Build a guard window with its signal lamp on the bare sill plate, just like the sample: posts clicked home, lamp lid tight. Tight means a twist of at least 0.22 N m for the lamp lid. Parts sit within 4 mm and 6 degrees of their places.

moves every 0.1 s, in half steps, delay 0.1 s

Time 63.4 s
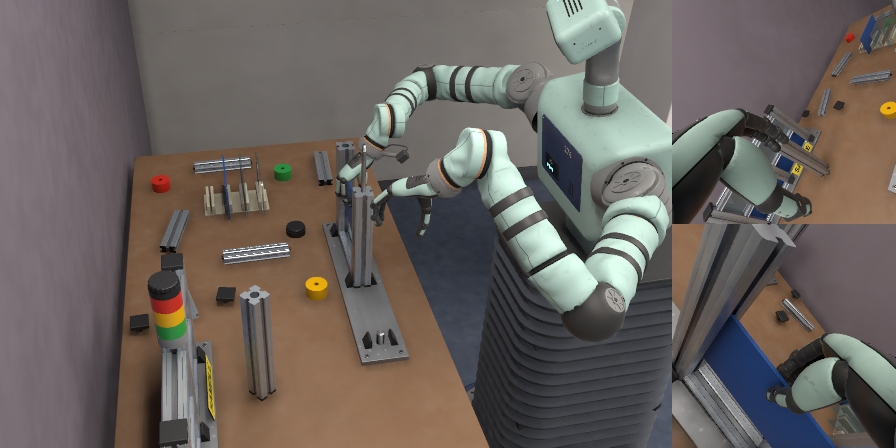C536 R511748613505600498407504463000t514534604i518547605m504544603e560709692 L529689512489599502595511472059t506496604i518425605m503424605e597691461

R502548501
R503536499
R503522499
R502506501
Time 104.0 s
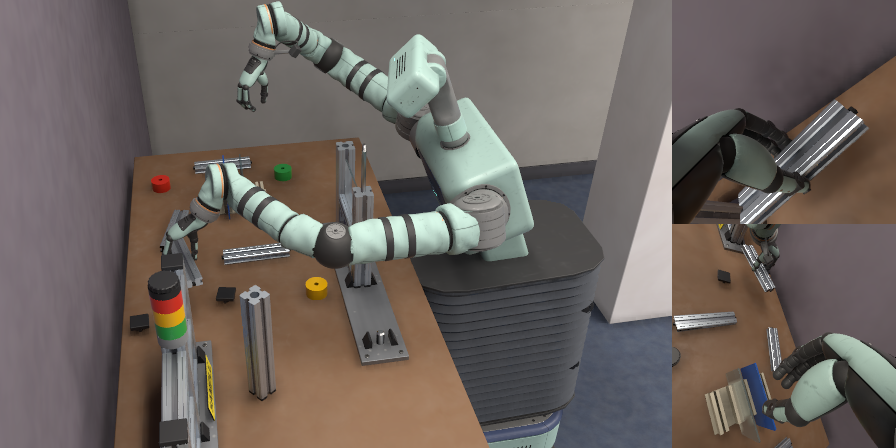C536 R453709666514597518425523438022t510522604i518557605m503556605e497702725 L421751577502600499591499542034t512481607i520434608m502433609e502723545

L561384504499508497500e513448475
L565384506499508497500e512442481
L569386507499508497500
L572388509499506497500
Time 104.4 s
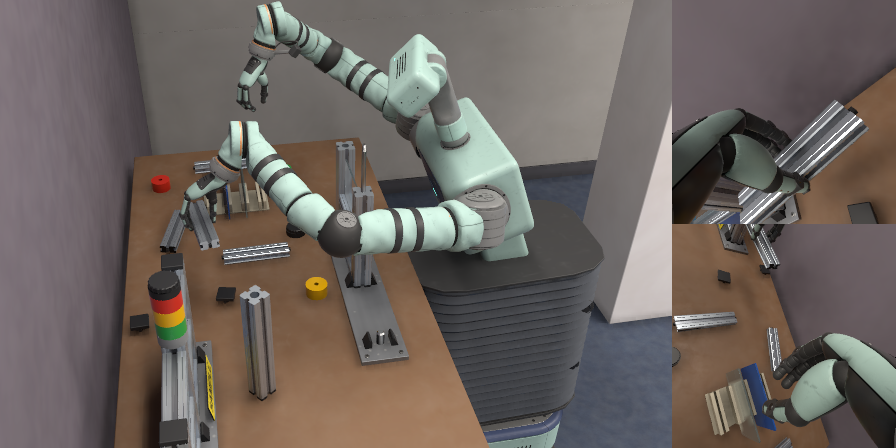C536 R453709666514597518425523438022t510522604i518557605m503556605e497702725 L435727578502600498593499536034t512480607i520434608m502433609e506710539

L574392510499506497500
L574398514497508497500
L572410520497506497500
L567424522498506499500
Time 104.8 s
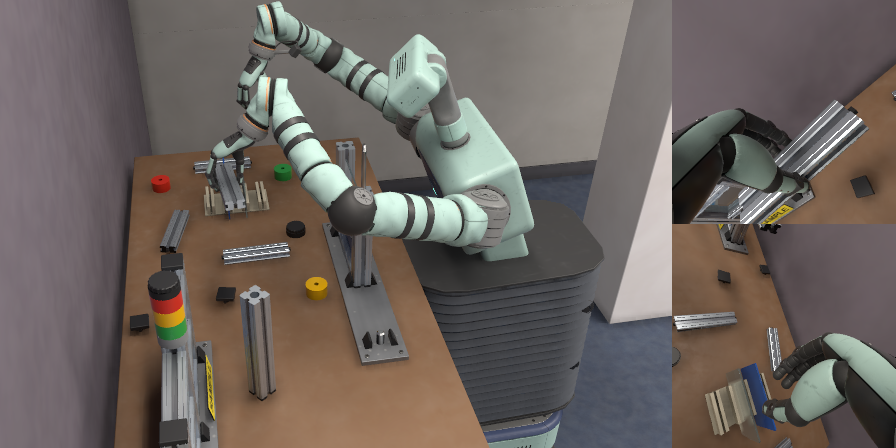C536 R453709666514597518425523438022t510522604i518557605m503556605e497702725 L450705581503600496595499531034t512480607i520434608m502433609e512694537

L555440519
L542454513501502498500
L524472506
hold
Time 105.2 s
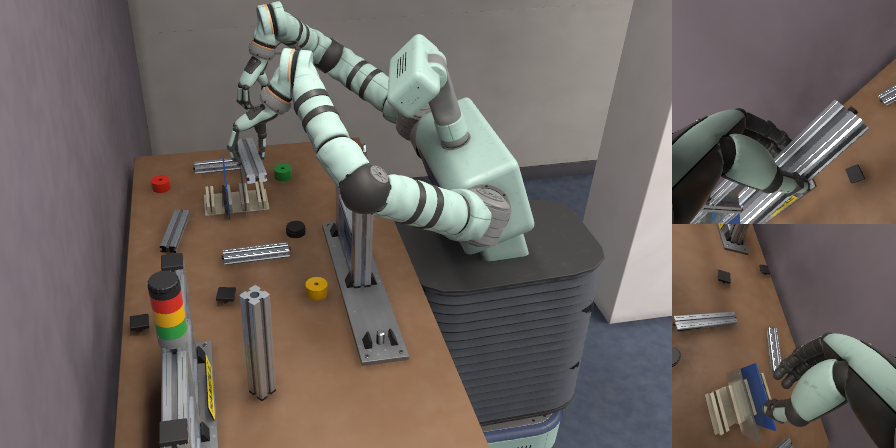C536 R453709666514597518425523438022t510522604i518557605m503556605e497702725 L459696585503600496596499529034t512480607i520434608m502433609e516686538

L503496499
hold
hold
B494495500
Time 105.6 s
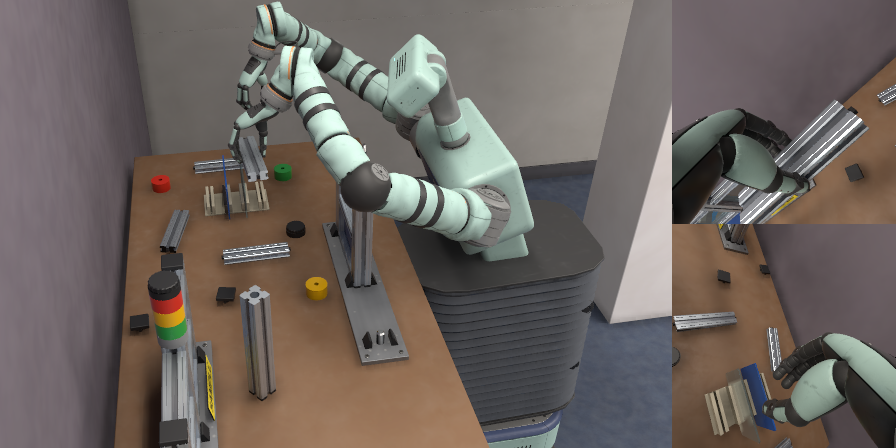C536 R453709666514597518425523438022t510522604i518557605m503556605e497702725 L459696585503600496596498529034t512480607i520434608m502433609e516685538

B483487500
B471479500
B462472499
B457468499
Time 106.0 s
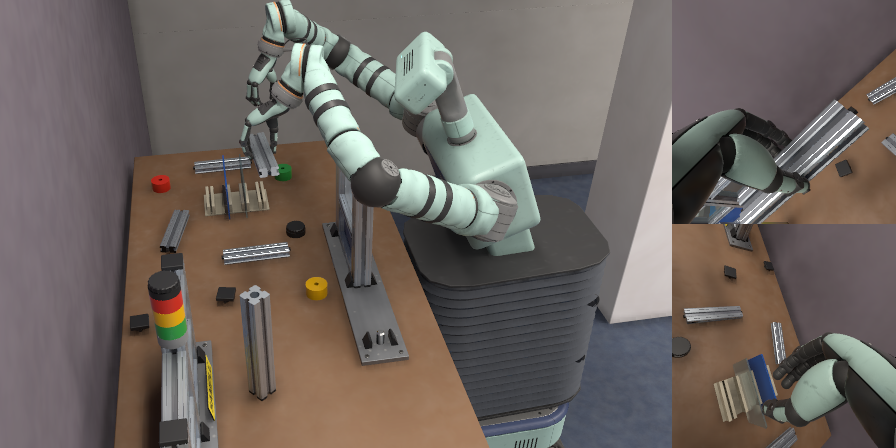C536 R463709676514597519425523438022t510522604i518557605m503556605e507702736 L468696595503600496596498529034t512480607i520434608m502433609e526685548

B455466500
B456467500
B462472499
B470478499
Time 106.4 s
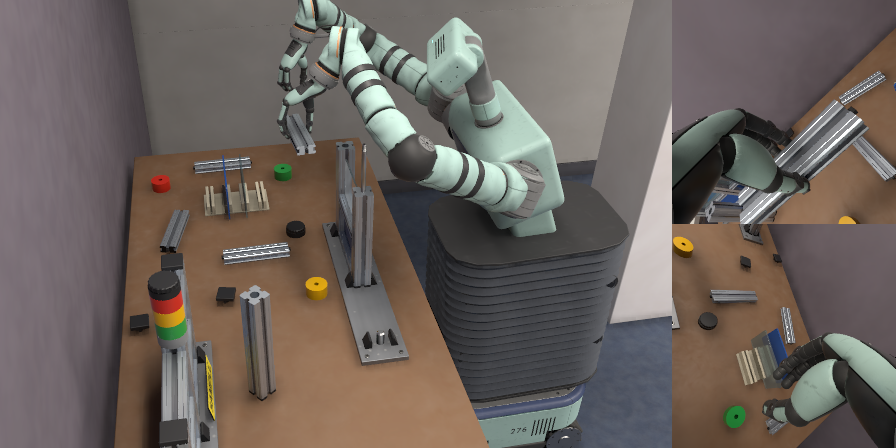C536 R479709695514597518425522438022t510522604i518557605m503556605e522702753 L485696614503600496596498529034t512480607i520434608m502433609e541686566

B481486500
hold
hold
hold
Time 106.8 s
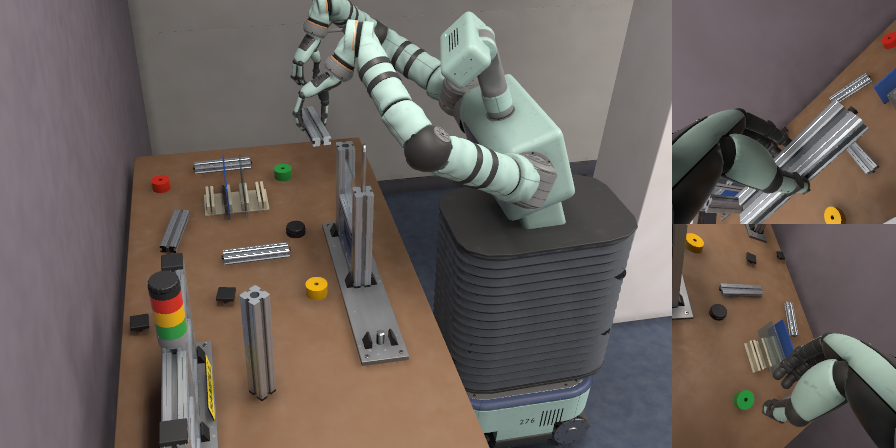C536 R483709699514597518425523438022t510522604i518557605m503556605e526702757 L488696617503600496596498529034t512480607i520434608m502433609e545686570

hold
hold
hold
hold
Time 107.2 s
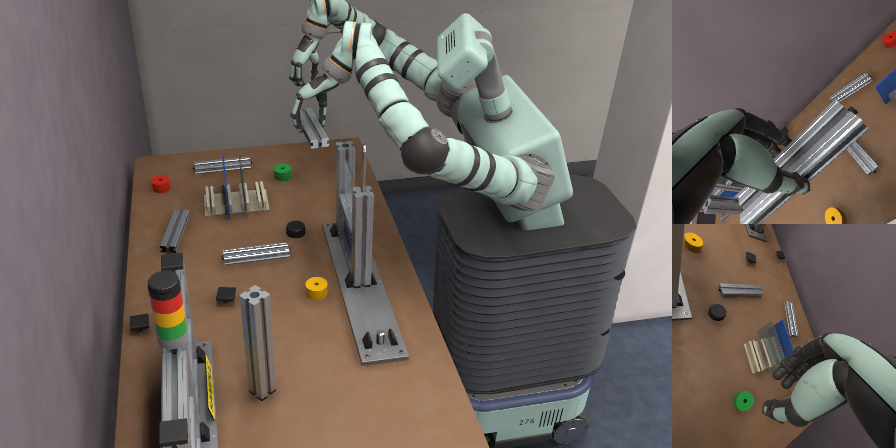C536 R483709699514597518424522438022t510522604i518557605m503556605e527702757 L489696618503600496596498529034t512480607i520434608m502433609e546685570

hold
L516508494
L534518493
L550526489
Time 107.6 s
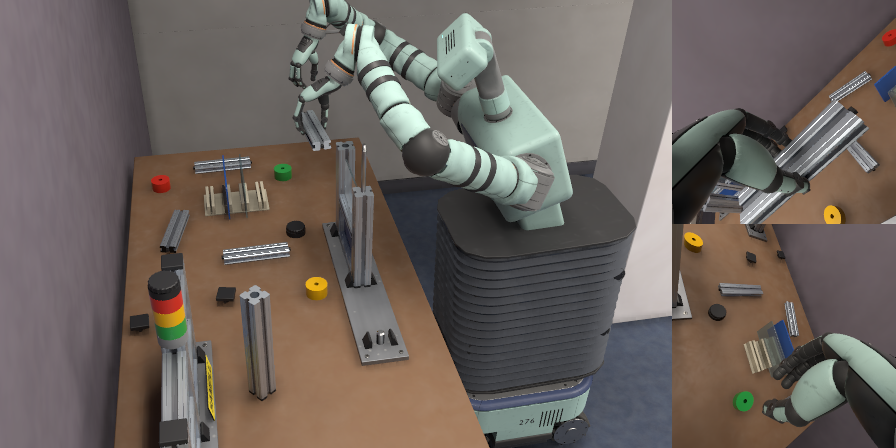C536 R483709699514597518425523438022t510522604i518557605m503556605e527702757 L491699617503600496596498529034t512480607i520434608m502433609e547686567

L560530486500502500500
L567532485499504497500
L570532484499506497500
L561526485499506497500e520512463
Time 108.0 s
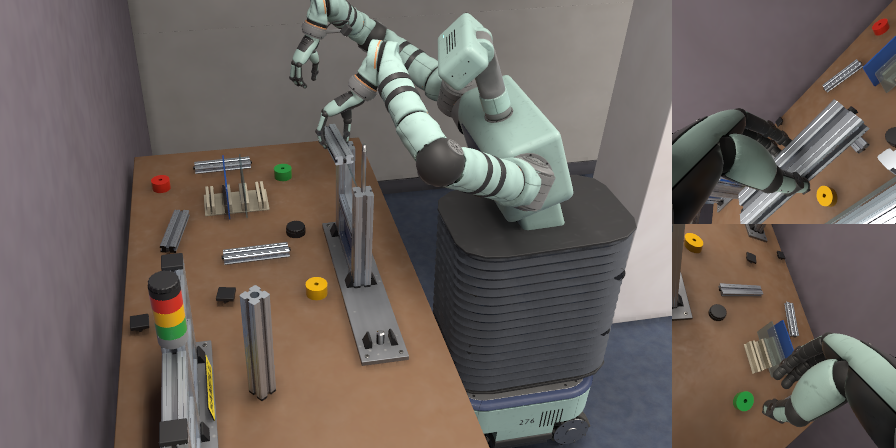C536 R483709699514597518425523438022t510522604i518557605m503556605e527702757 L505706614502600495597499526034t512480607i520434608m502433609e554686557

L549520486499504497500
L530518491
L513518495
L505510498
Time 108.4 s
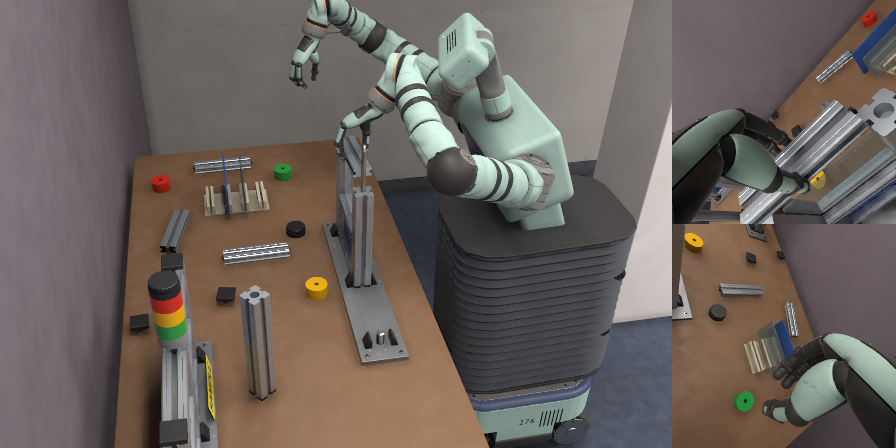C536 R483709699514597518425523438022t510522604i518557605m503556605e527702757 L512712612503600495597498524034t512480607i520434608m502433609e556688552

hold
hold
hold
hold
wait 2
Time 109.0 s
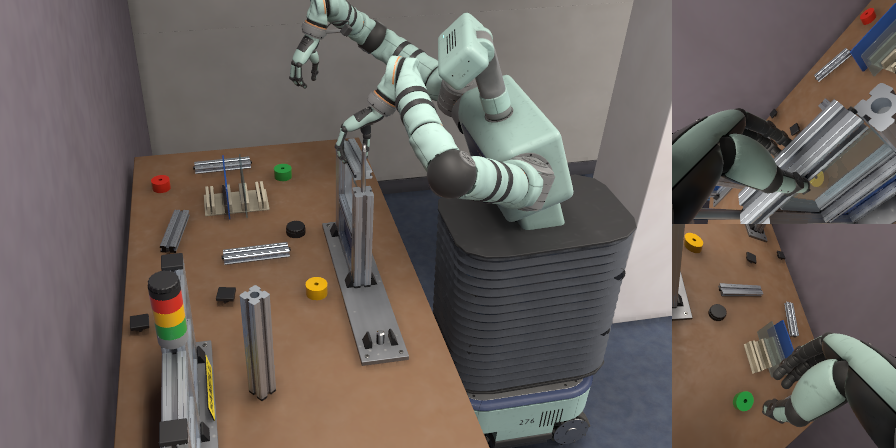C536 R483709699514597518425523438022t510522604i518557605m503556605e527702757 L512712612504600495597498524034t512480607i520434608m502433609e556688552

L502496501
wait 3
L502502501497504501500
L504512502495508502500
L504516502495506502500
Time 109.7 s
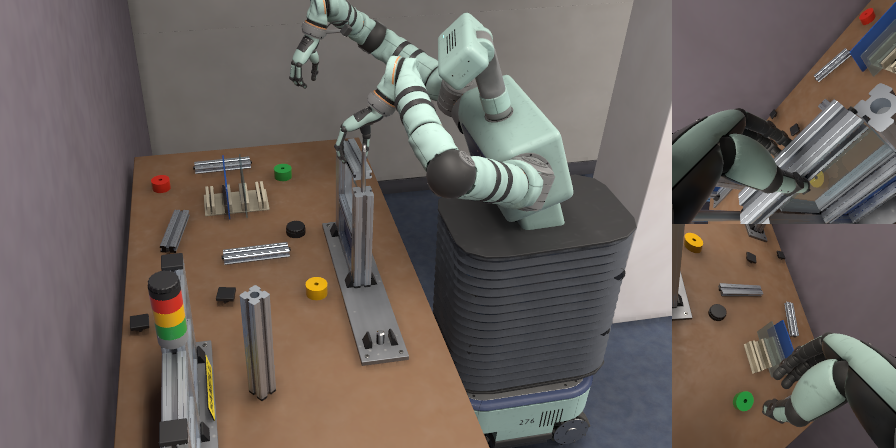C536 R483709699514597518425523438022t510522604i518557605m503556605e527702757 L512713612503600493598499522034t512480607i520434608m502433609e556689552

L504512502
L503508503
L503504503502500501500
L503504503504500502500
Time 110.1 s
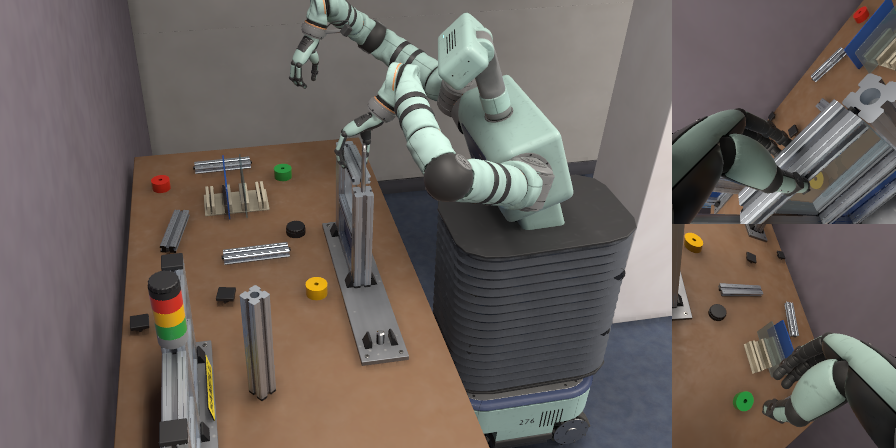C536 R483709699514597518425523438022t510522604i518557605m503556605e527702757 L512716613502600492598500520034t512480607i520434608m502433609e555690552

L502504501504500500500
L503506499506500501500
L503510499506500502500
L503514497506500502500
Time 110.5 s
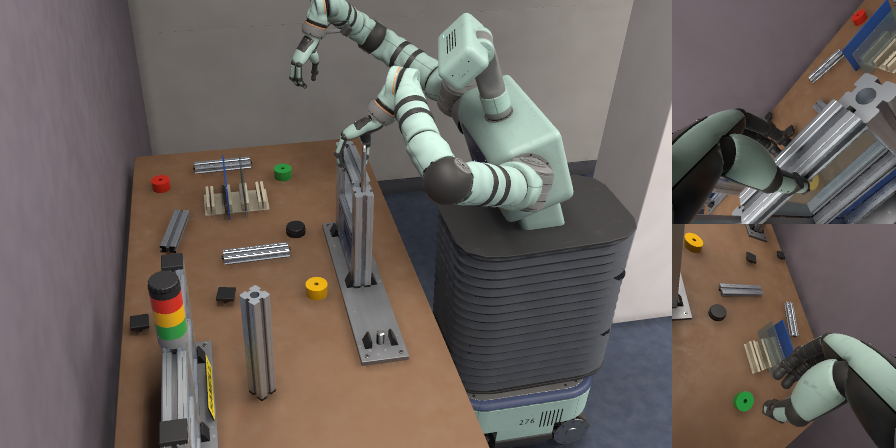C536 R483709699514597518425523438022t510522604i518557605m503556605e527702757 L512718613501600495598500520034t512480607i520434608m502433609e555692551

L503516497506500501500
L503516497506500501500
L503516499
L503510499
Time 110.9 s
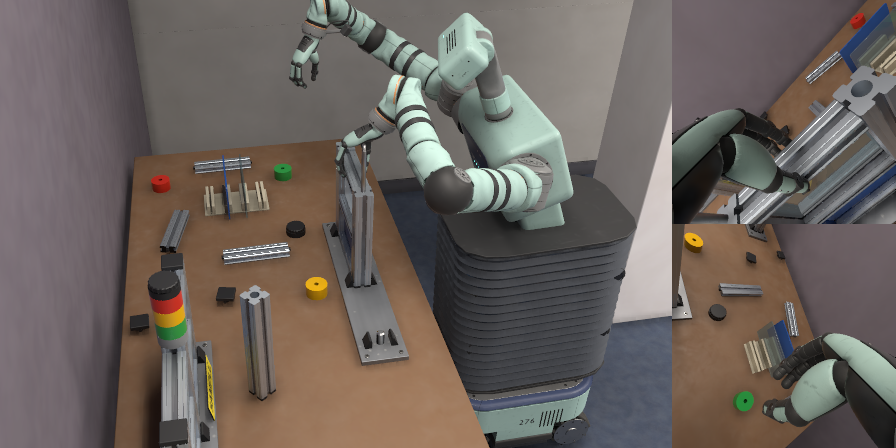C536 R483709699514597518425523438022t510522604i518557605m503556605e527702757 L512723612501600500598499520034t512480607i520434608m502433609e555696548

hold
hold
hold
Lt499488498i500493500m500496500
Lt495520497i501487499m499489500
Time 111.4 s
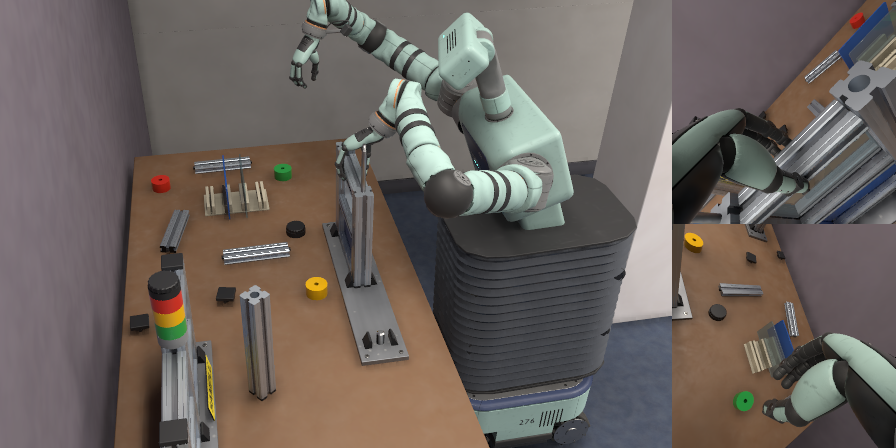C536 R483709699514597518425523438022t510522604i518557605m503556605e527702757 L512724612501600500598499520034t512480607i520434608m502433609e555696548

Lt495526496i501483498m499484499
Lt495531494i501489498m499486499
R503496499 L503498499t498515496i499500499m501498498
Lt499501499i498505500m502505498
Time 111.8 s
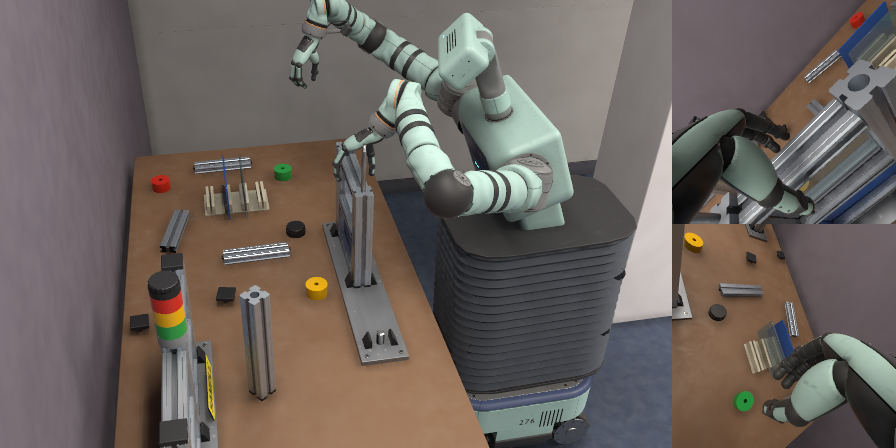C536 R483709699514597518425523438022t510522604i518557605m503556605e527702757 L512724612501600500598499520074t507505603i521418606m501418608e555696548

Lt500492501i497506500
L502498501t500491502m502504499
Lt500493501m501502499
hold
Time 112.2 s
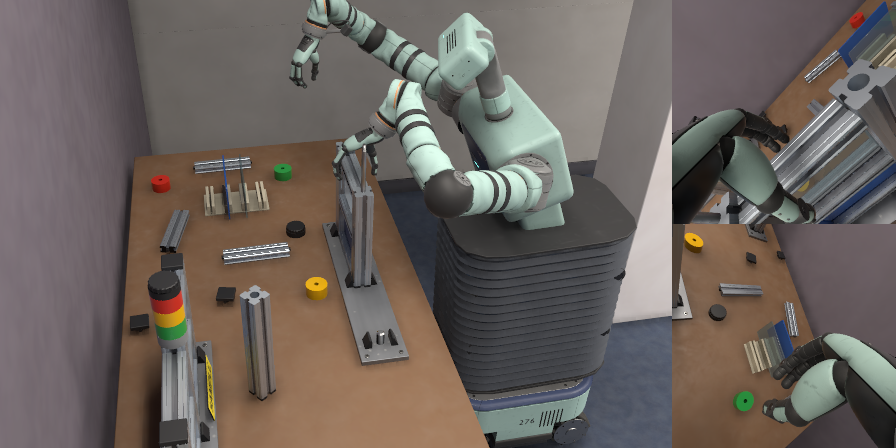C536 R483709699514597518425523438022t510522604i518557605m503556605e527702757 L512724612501600500598499520062t506499604i518425606m503424606e555696548

Li500500499
hold
L503494499t506501501i500499500m500499500
L503478499t506501500i500499500
L503460499
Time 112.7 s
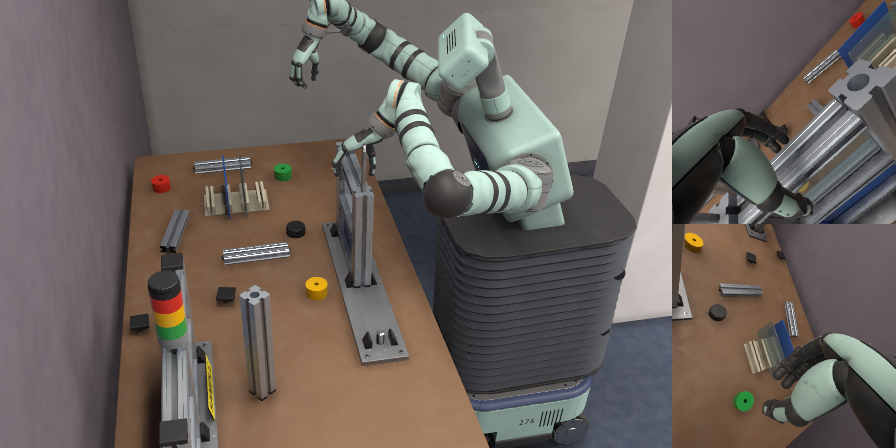C536 R483709699514597518425523438022t510522604i518557605m503556605e527702757 L512724612501600500598499520060t509497605i518424605m503425606e555695548

L504440502
L502422501t501500500
L502404496e509460519
L503390493e510458522
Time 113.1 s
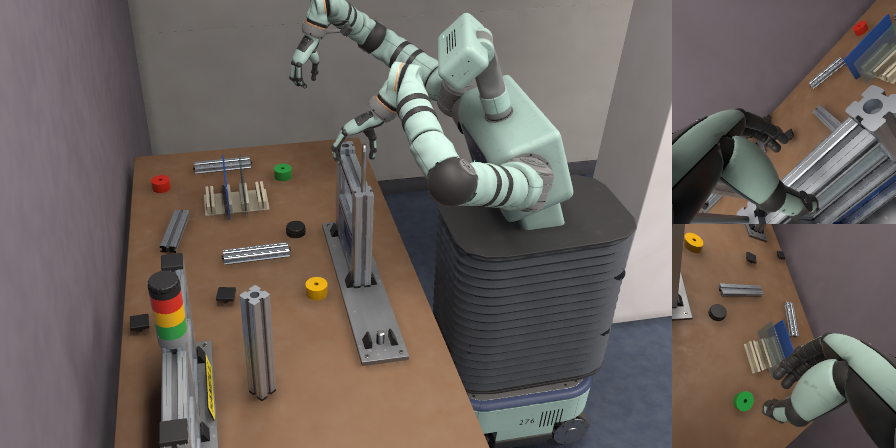C536 R483709699514597518425523438022t510522604i518557605m503556605e527702757 L512709612501600500598499520061t512497604i518424605m503424606e558687551

L502382490e513454525
L504380486e516450529
L506384481e518454529
L506392475
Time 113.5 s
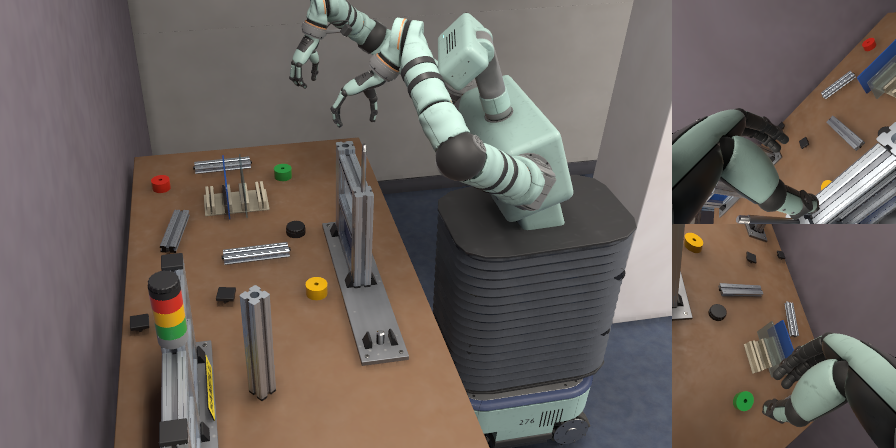C536 R483709699514597518425523438022t510522604i518557605m503556605e527702757 L512684610501600500598499520060t512497604i518424605m503424606e562675557

L501414468
L496436459e516478509
L488460451
L483480443
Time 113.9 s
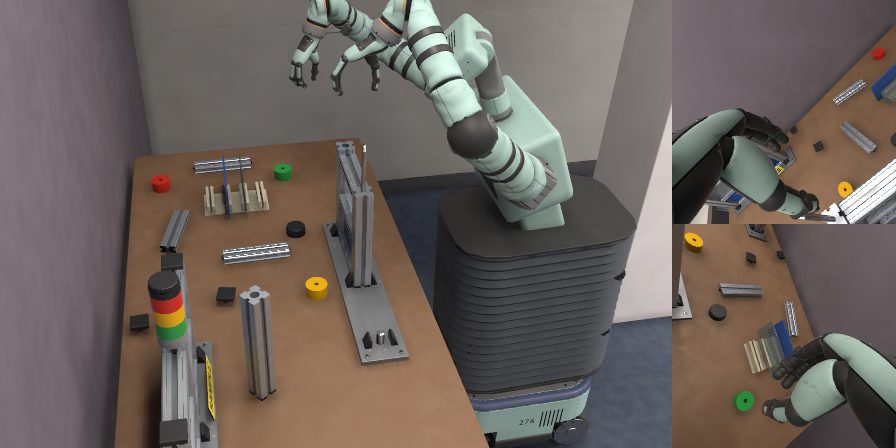C536 R483709699514597518425523438022t510522604i518557605m503556605e527702757 L511667602501600500598499520060t512497604i518424605m503424606e566670560

L474504433
L467522423
L461540414
L456552410
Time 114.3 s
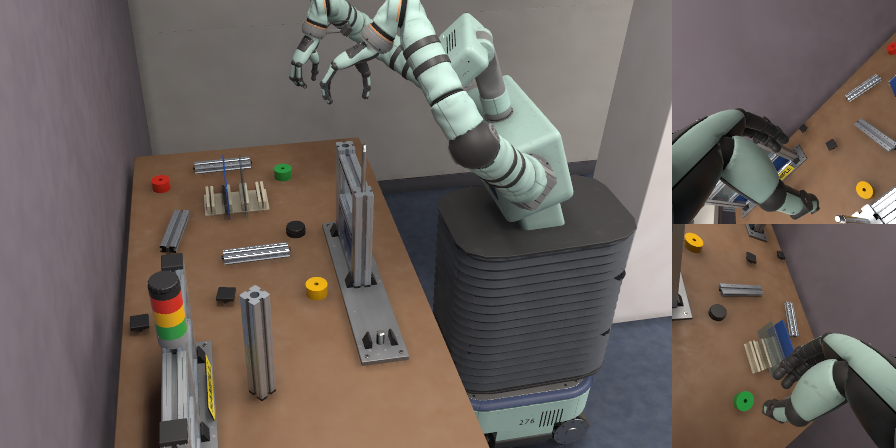C536 R483709699514597518425523438022t510522604i518557605m503556605e527702757 L504669587501600500598499520060t512497604i518424605m503424606e565678552

L449556409e476570464
L444556411
L440560411
L439562413
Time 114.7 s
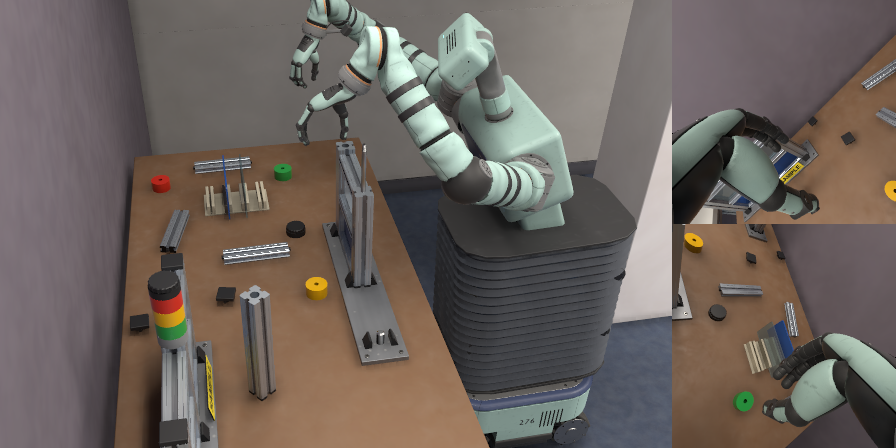C536 R483709699514597518425523438022t510522604i518557605m503556605e527702757 L492682566501600500598499520061t512497604i518424605m503424606e561692545

L438560415
Re495500496 L439556418e467550506
L444550426
L450542438
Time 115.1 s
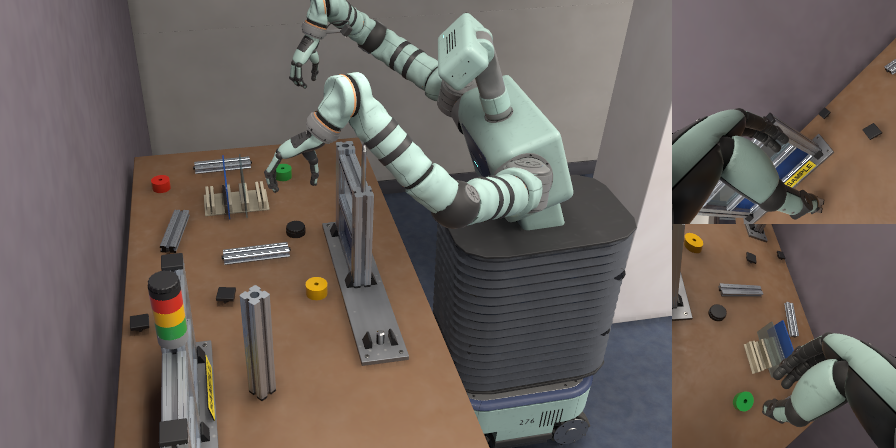C536 R483709699514597518425523438022t510522604i518557605m503556605e527702757 L478696547501600500598499520061t512497604i518424605m503424606e555702545

L460532451
L471520466
L485508485
L497498497
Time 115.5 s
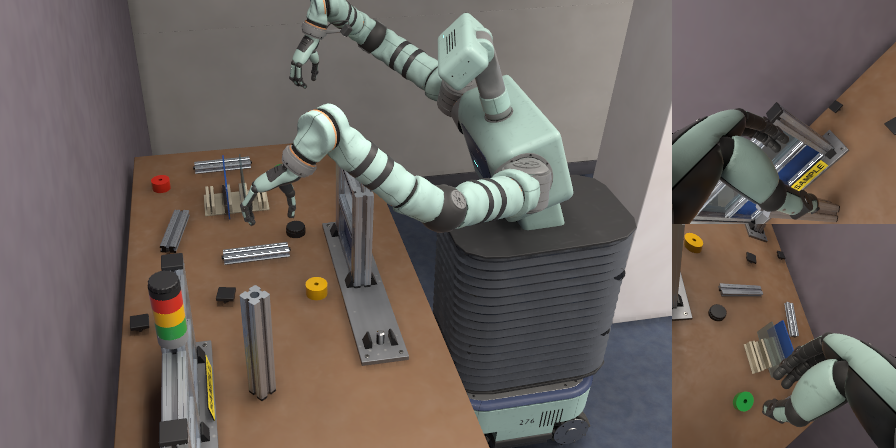C536 R483709699514597518425523438022t510522604i518557605m503556605e527702757 L470703537501600500598499520061t512497604i518424605m503424606e552703548

hold
hold
hold
hold
L503496503
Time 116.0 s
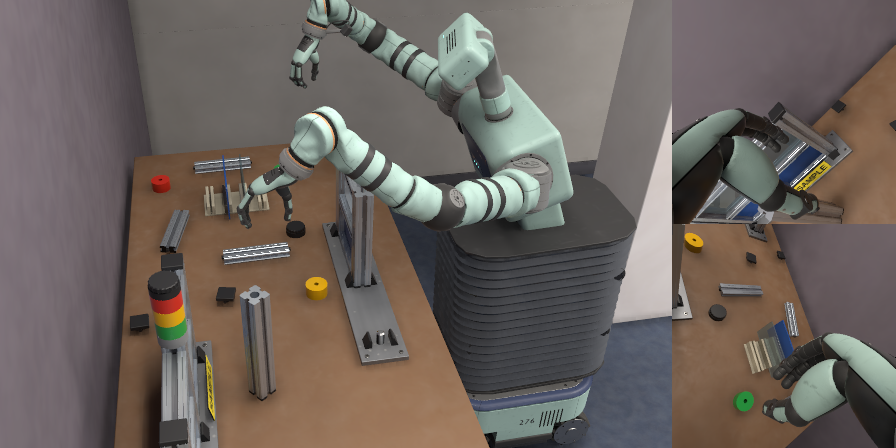C536 R483709699514597518425523438022t510522604i518557605m503556605e527702757 L470703536501600500598499520061t512497604i518424605m503424606e552703548

L504496506
hold
hold
hold
B501503497
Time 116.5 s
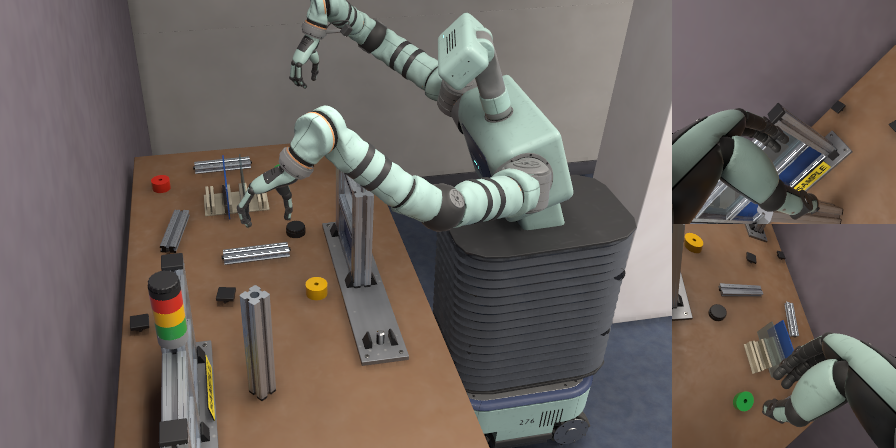C536 R483709699514597518425523438022t510522604i518557605m503556605e527702757 L470703537501600500598499520061t512497604i518424605m503424606e552703548

B503512487
B506524475
B510535463
B513545452
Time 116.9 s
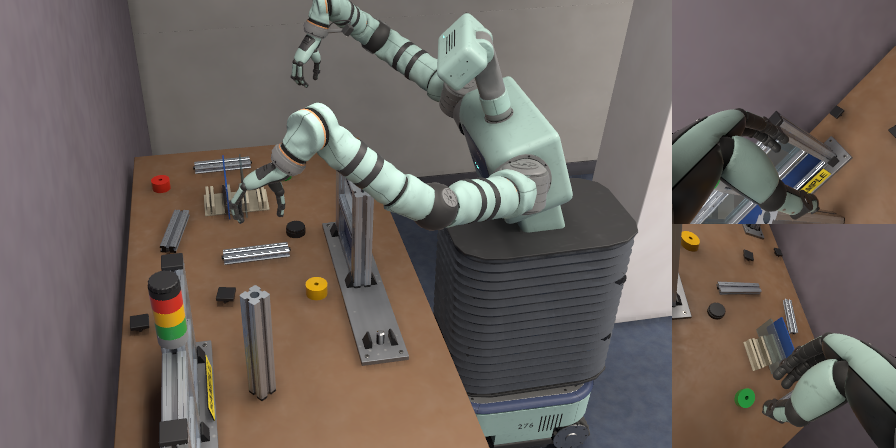C536 R485709700515597517421522443022t510522604i518557605m503556605e533702754 L463702539501600499599500515061t512497604i518424605m503424606e543703544

B515553444
B517557440
B518558438
B518558439
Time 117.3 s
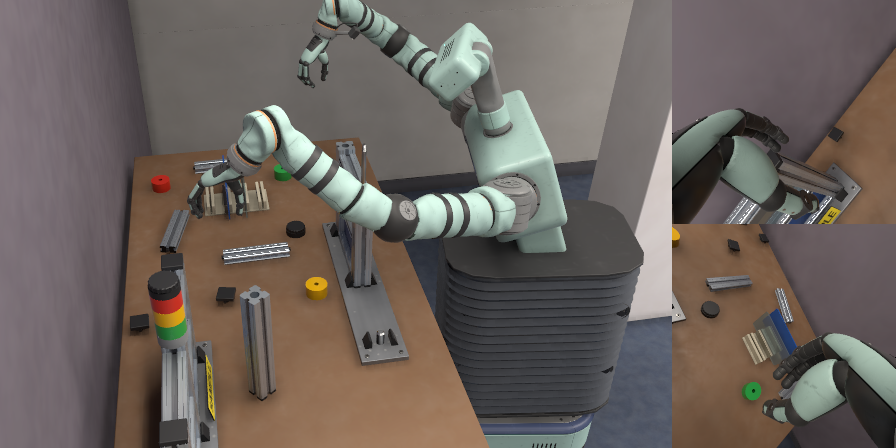C536 R490709699518597515413523457022t510522604i518557605m503556605e548702745 L440703544501600500600499498061t512497604i518424605m503424606e519703536

B516554443
B514547450
B511538460
B507527471
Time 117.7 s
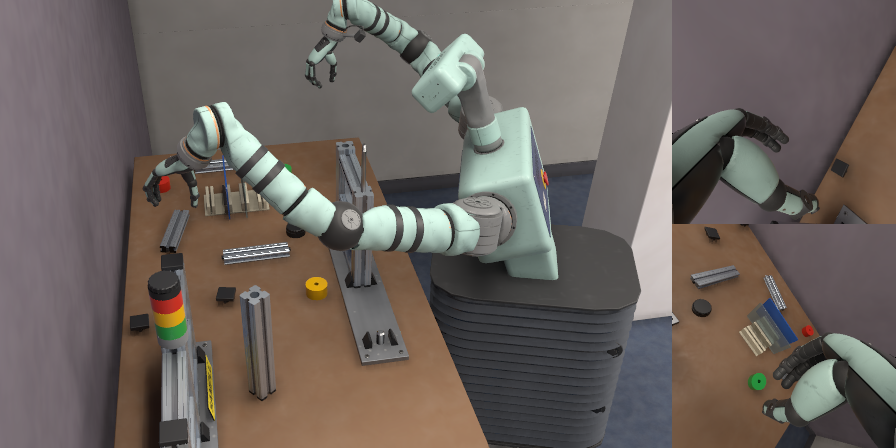C536 R494709697520597512407523472022t510522604i518557605m503556605e559702735 L420703553501600500598499481061t512497604i518424605m503424606e498703533

B504514484
hold
hold
hold
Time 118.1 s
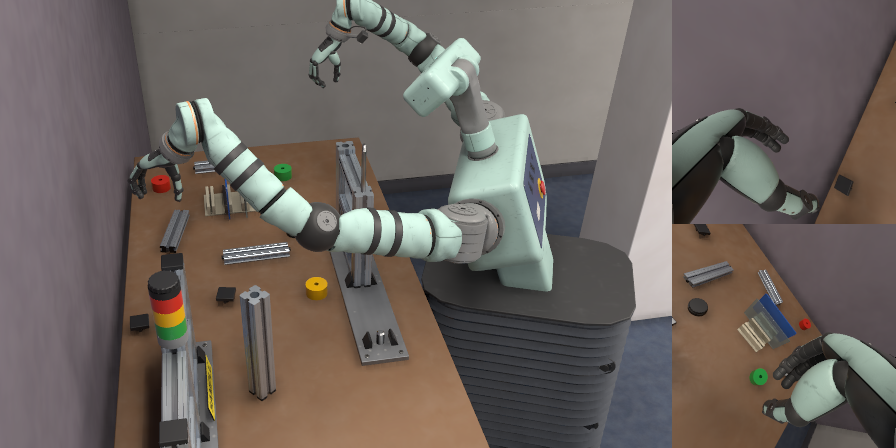C536 R496709698521597511406523476022t510522604i518557605m503556605e561702733 L415703557501600499597499477061t512497604i518424605m503424606e495703533

hold
hold
hold
hold
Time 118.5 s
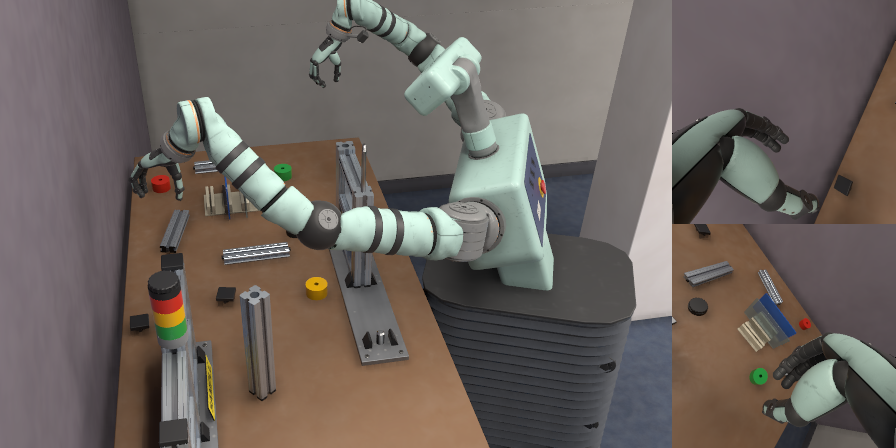C536 R496709698521597511406523476022t510522604i518557605m503556605e560702733 L415703557501600499597499477061t512497604i518424605m503424606e495703532

hold
R500504500 L502506501
R497524501501500498500e499512502 L498526499501500498500e485536511
R496542500e498526506 L497546501499500497500e475564513
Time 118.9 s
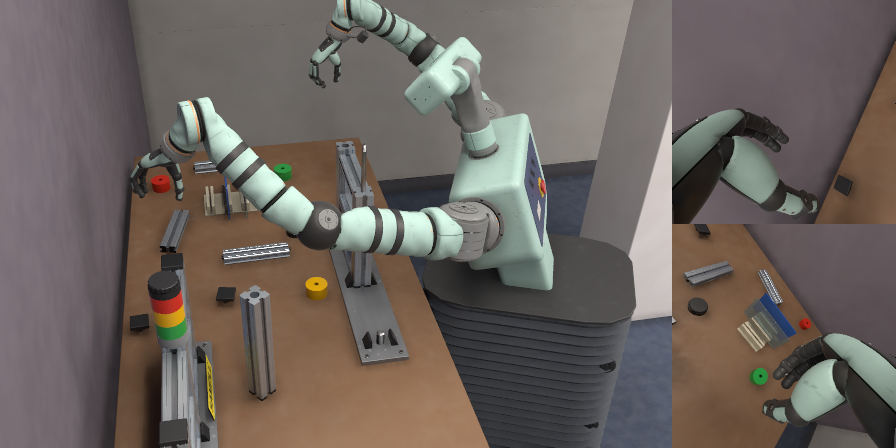C536 R496710698521597511406523476022t510522604i518557605m503556605e561702733 L415704557500600500597499477061t512497604i518424605m503424606e494706533

R496548500498500499500e495538507 L495554502e473572506
R500540500e495538507 L500540500e478562500
R509526499e491540505 L510524498e480554500
R512504497501500503500e493526501 L515500495501500503500e486532503
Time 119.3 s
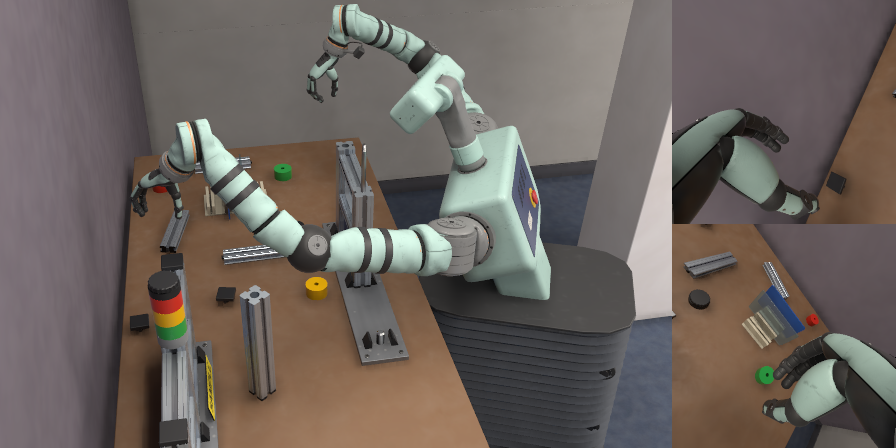C536 R494721699522597510406524476022t510522604i518557605m503556605e561711735 L414716558502600499597498477061t512497604i518424605m503424606e489721532

R512492497501500503500 L514488497
L510486498
R504494500
R500500500
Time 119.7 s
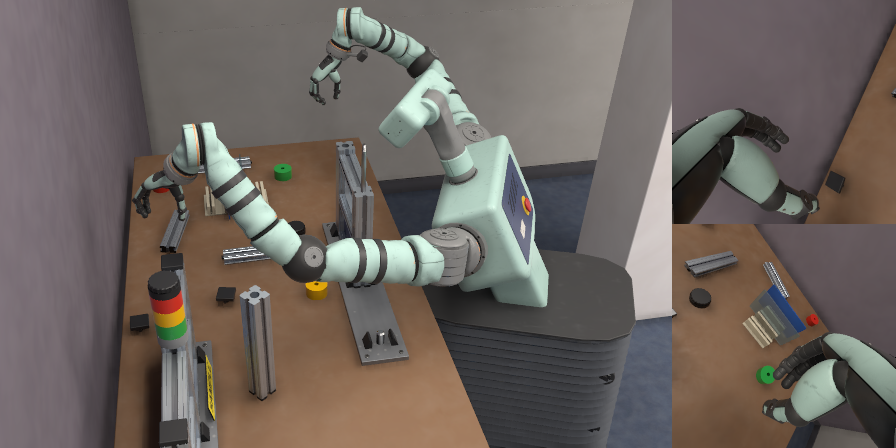C536 R496720698520597511405522476022t510522604i518557605m503556605e561711735 L416714557500600499597499477061t512497604i518424605m503424606e488722532

hold
L498502499502496501500
L494502498504488500500
L488508493505478498500
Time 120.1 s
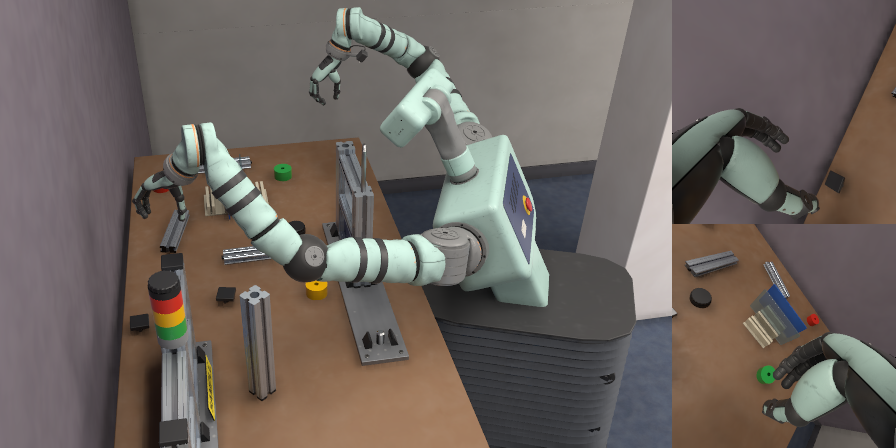C536 R496721698521597511406523476022t510522604i518557605m503556605e561712735 L415715557501600500598499479061t512497604i518424605m503424606e488722532

L478516491509468499500
L472526488511462500500
L471536488513456501500
L472542488513450501500
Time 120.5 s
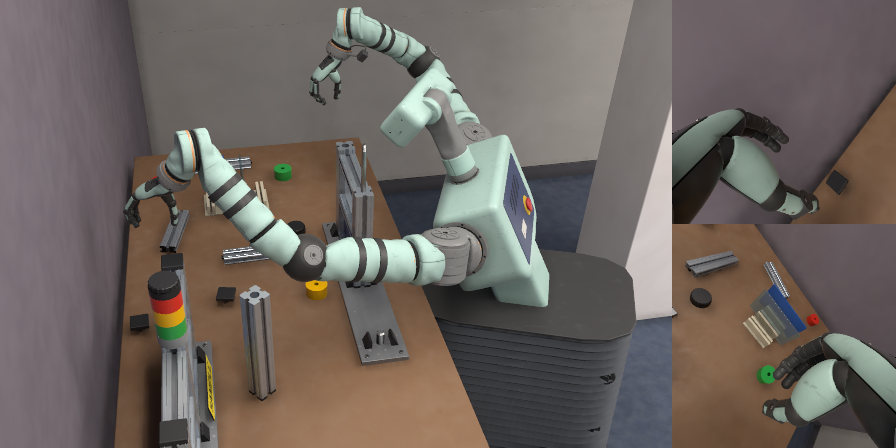C536 R496721698521597511406523476022t510522604i518557605m503556605e561712735 L410720555501600508600499505061t512497604i518424605m503424606e487724533

L477546488514450504500
L481548490513450505500
L482552490513448505500
L484554491512448507500
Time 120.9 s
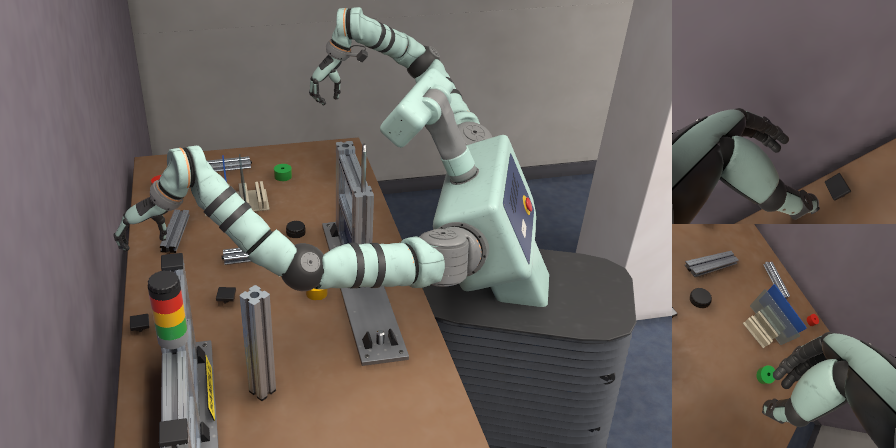C536 R496721698521597511406523476022t510522604i518557605m503556605e561712735 L404731553493598517590499543061t512497604i518424605m503424606e486730532

L486554492512450507500
L489552495511450509500
L493552497511448511500
L494554498511448511500
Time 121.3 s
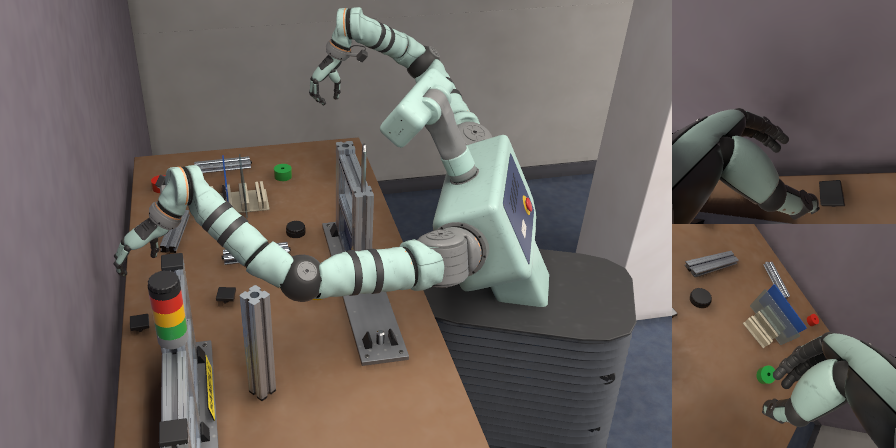C536 R496721698521597511406523476022t510522604i518557605m503556605e561712735 L401744552479596521567499574061t512497604i518424605m503424606e486737532

L493556497508450512500
L493556497505450513500
L496554498505448513500
L499552502505450513500
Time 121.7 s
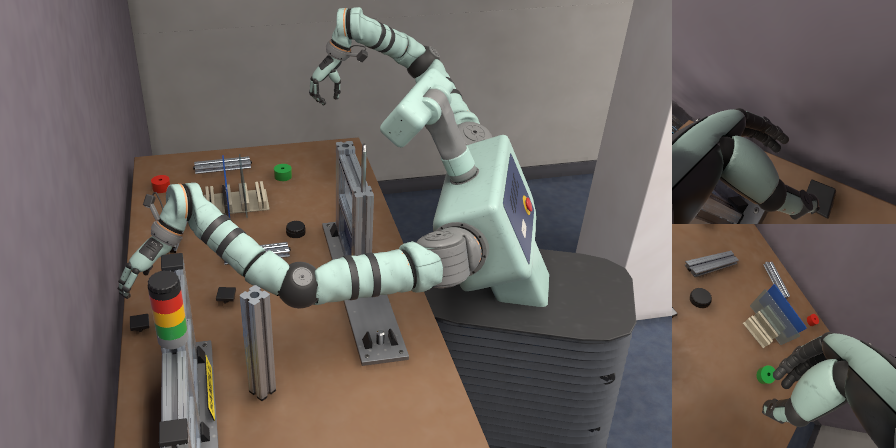C536 R496721698521597511406523476022t510522604i518557605m503556605e561712735 L398757552463592515533498594061t512497604i518424605m503424606e484743537

L501548503503454512500e493516543
L504542502502460512500
L504532502501468509500
L504526502499478506500
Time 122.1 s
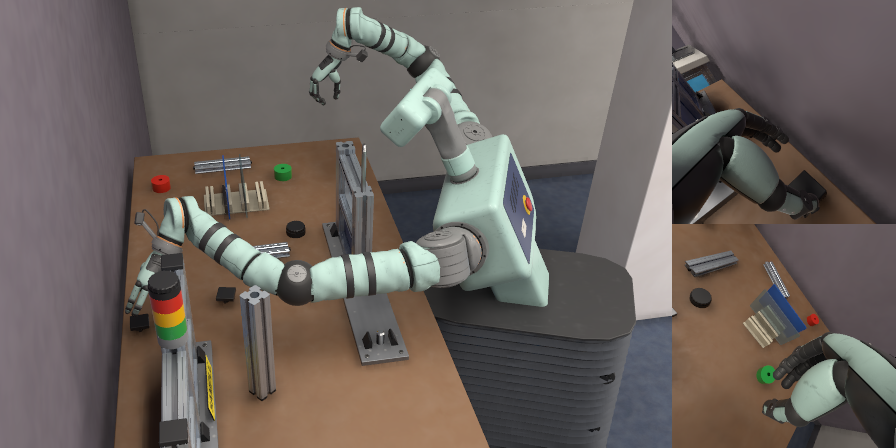C536 R496721698521597511406523476022t510522604i518557605m503556605e561711735 L397768552452588503501498600061t512497604i518424605m503424606e483747545

L504522502498486504500
L504518500
hold
hold
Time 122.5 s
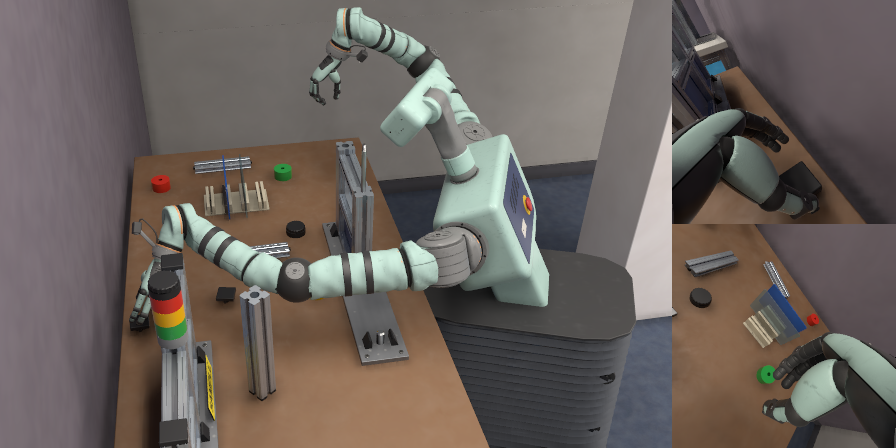C536 R496721698521597511406523476022t510522604i518557605m503556605e561712735 L397773553450587498492498600061t512497604i518424605m503424606e482748547

hold
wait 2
L505498498
hold
hold
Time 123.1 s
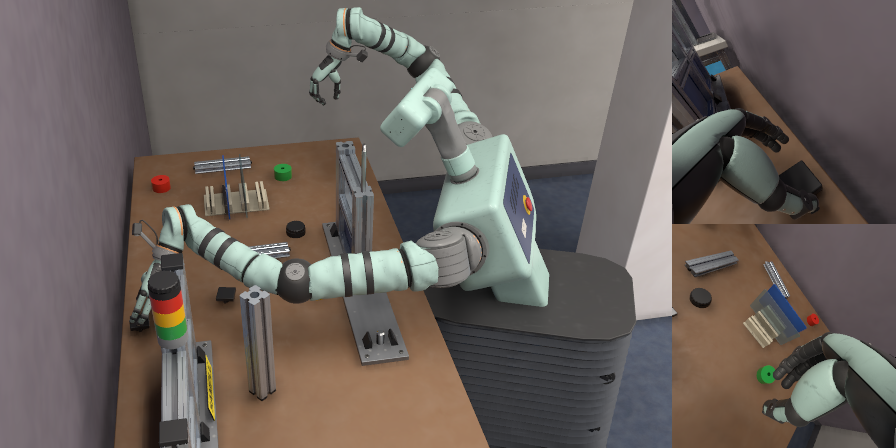C536 R496721698521597511406523476022t510522604i518557605m503556605e561712735 L397773552450587498492498600061t512497604i518424605m503424606e482748547

L505496498
hold
L504498500500498500500
L503500499502492501500
L503504499502486501500
L504516502499488502500
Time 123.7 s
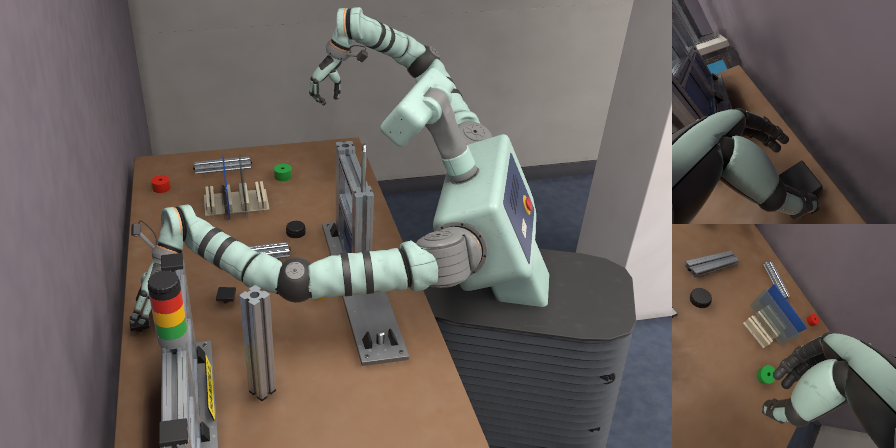C536 R496721698521597511406523476022t510522604i518557605m503556605e561712735 L397773552450587496488497599061t512497604i518424605m503424606e482748550

L506528502499494502500e499520528
L506532501500496500500
L507530499
L505518498
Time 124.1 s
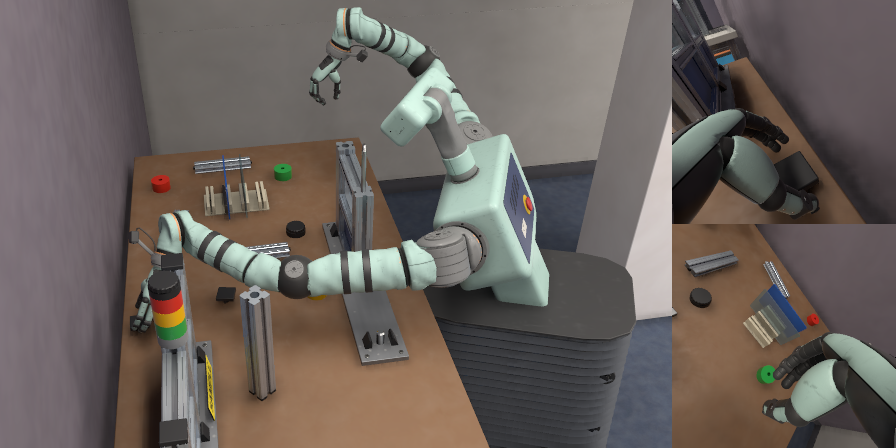C536 R496721698521597511406523476022t510522604i518557605m503556605e561711735 L397780553450586493483498599061t512497604i518424605m503424606e482752553

hold
L507496499
hold
hold
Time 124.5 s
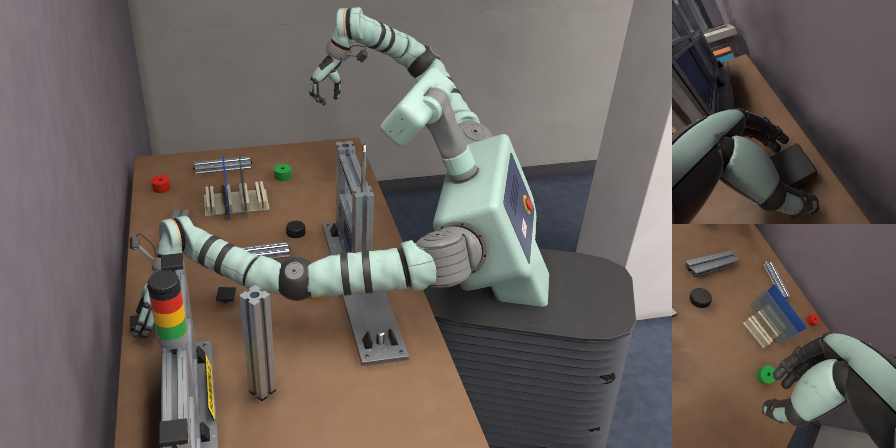C536 R496721698521597511406523476022t510522604i518557605m503556605e561711735 L397782553450586493483498599061t512497604i518424605m503424606e482752553

Lt500498500i500502500m500502500
L505498498500502500500t500492500i500508500m500508500
Lt500488500i500512500m500512500
Lt500488500i500512500m500512500
Lt500489500i500512500m500513500
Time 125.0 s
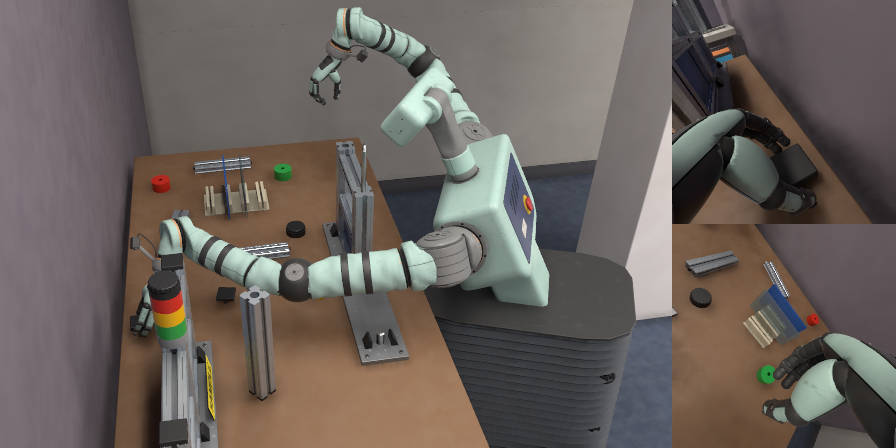C536 R496721698521597511406523476022t510522604i518557605m503556605e561711735 L397782552450586494484498599044t512489605i518433605m503433606e482752552

Lt500490500i500511500m500508500
Lt500499499i500501499m500501499
Lt501491498i499503498m500501498
L504494500t501484497i499507498m500503498
